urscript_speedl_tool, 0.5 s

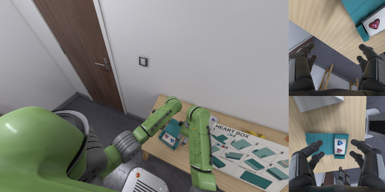R 244 634 234, 0 100 0, -57 0 -82, 72, tips 18 -44 146, 18 44 146, -18 44 147, -18 -44 147. L 97 662 360, -24 96 15, 15 19 -97, 116, tips 19 65 147, 18 -67 147, -18 -67 147, -18 67 147. Base. Head 24 47. Camera 778, 0 74 68, 100 0 0

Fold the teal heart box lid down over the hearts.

speedl(in_tool([-0.023, -0.107, 0.017, -0.12, 0.00, 0.06]), a=5) # right
rq_move(182) # right
set_thumb([0.000, 0.032, 0.000]) # right
set_index([0.000, -0.031, 0.000]) # right
set_middle([0.000, -0.030, 0.000]) # right
set_ring([0.000, 0.030, 0.000]) # right
speedl(in_tool([-0.073, 0.060, 0.013, 0.47, 0.03, 1.26]), a=5) # left
rq_move(83) # left
set_thumb([0.000, -0.016, 0.001]) # left
set_index([0.000, 0.034, 0.001]) # left
set_middle([0.000, 0.036, 0.001]) # left
set_ring([0.000, -0.038, 0.001]) # left
set_base([0.000, 0.000, 0.000])
set_head([0.00, 0.00])
